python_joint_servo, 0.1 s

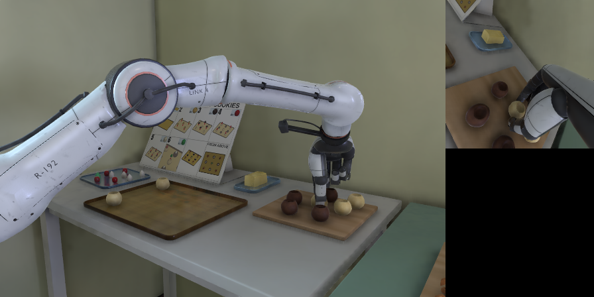R joints 30 46 53 14 71 -83, 779 -272 37, 0 0 -100, 92 38 0, 22, tips 21 35 176, 22 94 178, 9 62 105, -14 57 93, -30 55 84. Torso joints 320. Base. Camera -85 -568 343, 81 56 -19, 57 -82 -1
arm.servo_j([0.518, 0.803, 0.933, 0.240, 1.235, -1.455])
arm.gripper.move(0.022)
arm.move_thumb(0.021, 0.035, 0.176)
arm.move_index(0.022, 0.094, 0.178)
arm.move_middle(0.009, 0.062, 0.105)
arm.move_ring(-0.014, 0.057, 0.093)
arm.move_little(-0.030, 0.055, 0.084)
torso.move(0.320)
base.move(0.000, 0.000, 0.000)

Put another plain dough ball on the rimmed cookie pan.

arm.servo_j([0.517, 0.802, 0.929, 0.238, 1.239, -1.453])
arm.gripper.move(0.005)
arm.move_thumb(0.022, 0.048, 0.174)
arm.move_index(0.022, 0.085, 0.176)
arm.move_middle(0.009, 0.061, 0.100)
arm.move_ring(-0.014, 0.057, 0.090)
arm.move_little(-0.030, 0.056, 0.080)
